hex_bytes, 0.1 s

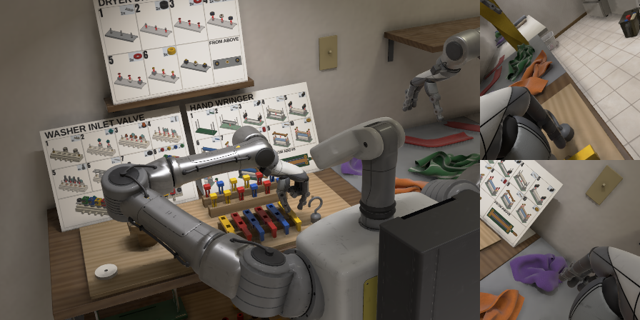R 484 575 1475, 0 100 0, -46 0 89, 104, tips 9 -10 133, 25 112 135, 7 113 135, -11 113 131. L 90 746 1279, 0 100 0, -94 0 -34, 9, tips 16 -33 135, 17 -68 135, 7 -47 81, -11 -44 71. Base. Camera 826, -3 42 91, 100 8 0

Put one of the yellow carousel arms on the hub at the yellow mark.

7FB7FB8008008008000008008008008008008008008008008008008007FC7FE806800800800EB1800800800800800800800800800800800800800800800
